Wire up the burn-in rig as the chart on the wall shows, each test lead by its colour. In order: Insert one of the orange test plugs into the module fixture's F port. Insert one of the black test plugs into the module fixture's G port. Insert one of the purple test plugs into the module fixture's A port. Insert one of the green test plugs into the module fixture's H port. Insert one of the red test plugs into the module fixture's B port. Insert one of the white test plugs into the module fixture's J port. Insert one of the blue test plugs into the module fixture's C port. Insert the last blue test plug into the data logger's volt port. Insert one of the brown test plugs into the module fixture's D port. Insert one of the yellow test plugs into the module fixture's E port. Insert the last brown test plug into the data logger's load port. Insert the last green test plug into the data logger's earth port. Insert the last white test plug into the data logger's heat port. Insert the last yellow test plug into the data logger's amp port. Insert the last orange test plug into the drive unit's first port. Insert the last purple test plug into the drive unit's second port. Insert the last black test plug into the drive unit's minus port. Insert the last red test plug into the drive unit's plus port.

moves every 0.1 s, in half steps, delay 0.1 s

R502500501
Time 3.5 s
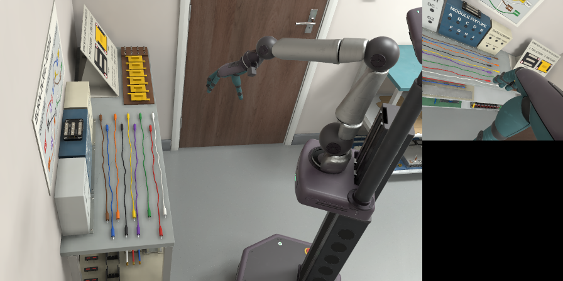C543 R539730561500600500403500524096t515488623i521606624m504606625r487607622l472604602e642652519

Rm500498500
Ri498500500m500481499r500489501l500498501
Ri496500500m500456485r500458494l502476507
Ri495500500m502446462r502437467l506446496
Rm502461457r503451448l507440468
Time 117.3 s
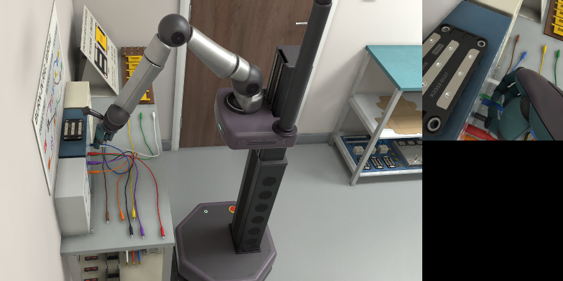C543 R422792540467589469480526595000t516536606i518557608m507545563r490543556l478541551e491665545

R483496493
R483496493
R483496493
hold
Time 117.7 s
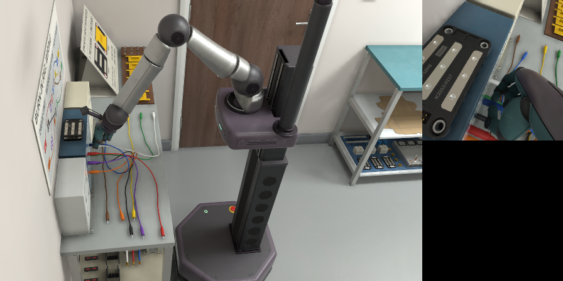C543 R421791540467589469481526595000t516536606i518558608m507545563r490543556l478542551e490665546

hold
hold
R495496497t503510495i502489494
R498498499t501500500i500499500
R502498501t500498500i500502500
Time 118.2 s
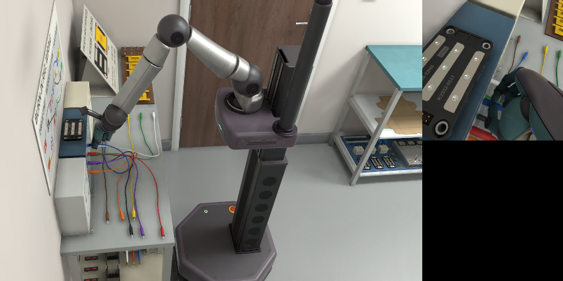C543 R421791540467589469481526595000t516536606i518558608m507545563r490543556l478542551e490665546

R503500502t500495500i500504500e504500491
R509500504t500492500i499507499m500499503r500499502l500499501e505500489
R511500505t501494500m500499507r500500504l501498505e505500492
R516498505m500498507r500499504l501499503e506496494
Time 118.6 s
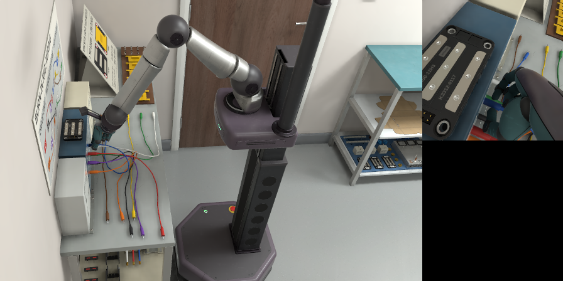C543 R420792540467589469480526595007t516532606i518562608m507545563r490543556l478542551e491665545

R517500507i500501500m499500506r500497504l501499505e505496496
R514498504m499500505r500498504e505496496
R509498504r500499505l500499504e502498497
Rm500500502
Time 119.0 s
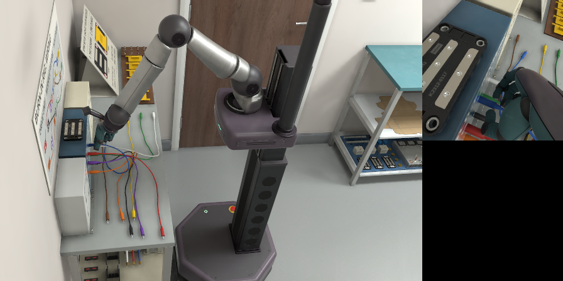C543 R422792540467589469480526595011t517529606i518565607m506543572r490540562l479540557e492664544

hold
hold
R512486510506494499500
R524472518511486498500l501500500
R538460530518476495500
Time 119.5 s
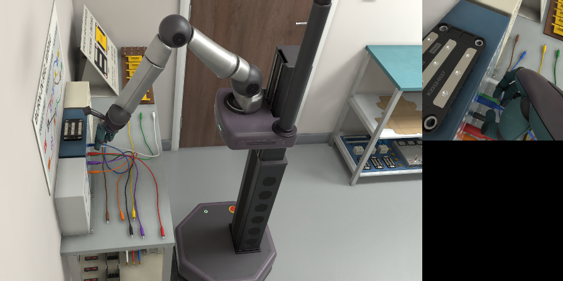C543 R423791540467589469480526595011t517529606i518566607m506543574r490540566l478539559e492664544

R550460540523468491500
R557468547527462489500
R561478552528460490500
R561486557531460489500
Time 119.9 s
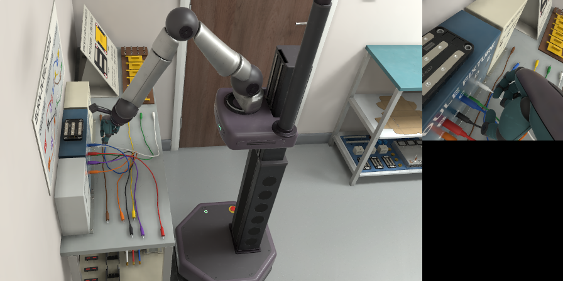C543 R430786546475594475466516593011t517529606i518566607m506543574r490540566l479539559e497657545

R558492557531460489500
R550496562529460488500
R542498563529460488500
R530498570528460490500
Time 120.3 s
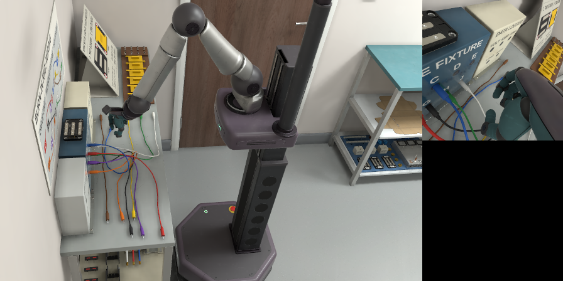C543 R439784555485598486447504585011t517529606i518566607m506543574r490540566l479539559e502654544

R521498574530460491500
R512500577531460489500
R503500579531460489500
R495502580529460488500
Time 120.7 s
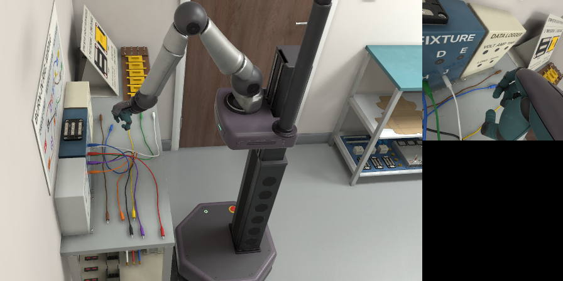C543 R443784566493600500430495571011t517529606i518566607m506543574r490540566l479539559e503653545

R488504583529460488500
R483508580528460490500
R479514575530460491500
R475522567530460491500
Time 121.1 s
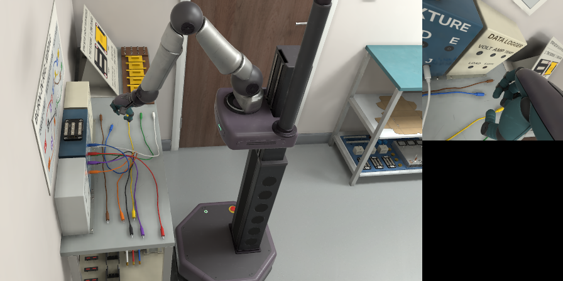C543 R442785579498599515416490553011t517529606i518566607m506543574r490540566l479539559e499655548

R470530560530460491500
R466536552528460490500
R463544545529458488500
R459552540529458488500
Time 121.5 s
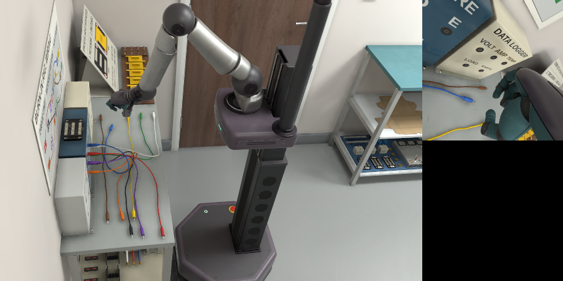C543 R437789590498595530406488531011t517529606i518566607m506543574r490540566l479539559e493660553

R456560534530460491500
R455568528530460491500
R455574525530460491500
R457580522530460491500
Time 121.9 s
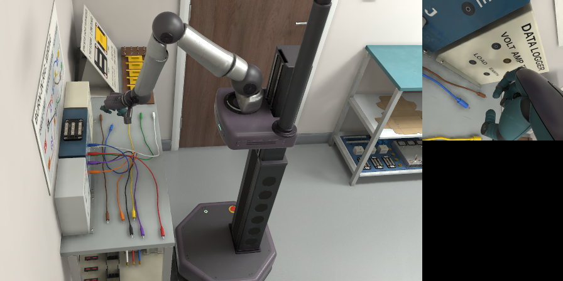C543 R431796595496590543401491511011t517528606i518566607m506543574r490540566l479539559e485670555

R461586520528460490500
R470584516524466492500
R480576513519472493500
R488554507512482496500
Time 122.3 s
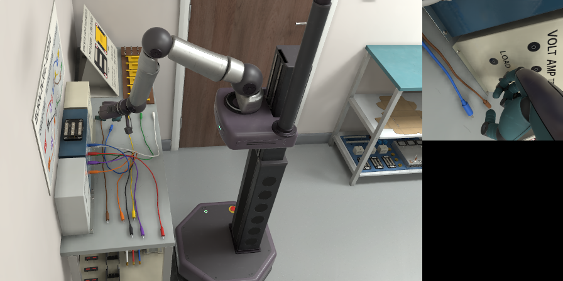C543 R423810600490582557401498486011t517528606i518566607m506543574r490540566l479539559e477684555

hold
hold
hold
hold
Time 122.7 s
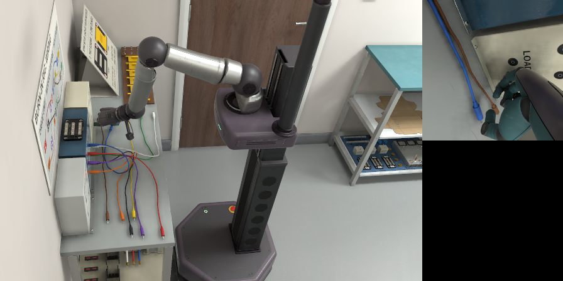C543 R422817601487579560402500479011t517528606i518566607m506543574r490540566l479539559e474692555

R508504503500512500500t500502500i500499500
R512510503500526500500t501505499i501495499r500500499
R517520504500538500500t500503500i500497500r500500501
R517528504500540500500t501506498i501494498m500500499r500500499l500500499e503546430
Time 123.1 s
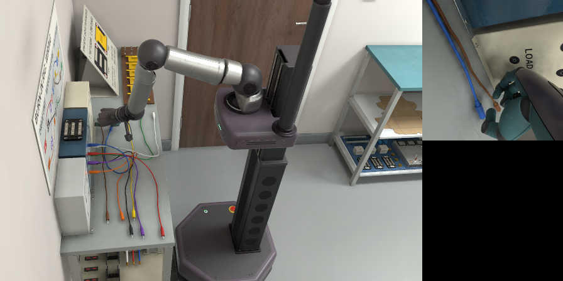C543 R423818601492579561401500486007t518531606i518563607m506543574r490540565l479539559e474693553

R513532502500532500500t500500501i500500501m500500501r500500501l500500501e501550443
R511532502502522501500t500502499i500496499m500500499r500500499l500500499e499544466
R506524502t499497501i499502501m500500501r500500501l500500501e499530480
R504512501500506500500e499518490
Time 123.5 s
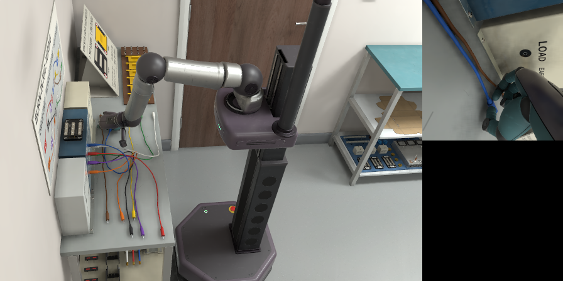C543 R425823601502579561400500503003t518534605i518560607m506543573r490540565l479539559e475699544

hold
Ri499503502
Rt500498501i499503502
R502504501500500500500t501498502
Rt501503501i500498502
Ri500497502
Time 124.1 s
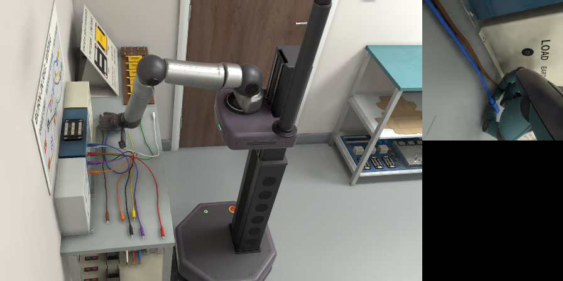C543 R425824601503579561400500504005t517532605i518560606m506543574r490540566l479539560e475701543

Rt500504500i500496501
Rt501504500i501496500
Rt501500500i500499500
Rt501503498i501496498m500500498r500500498l500500498
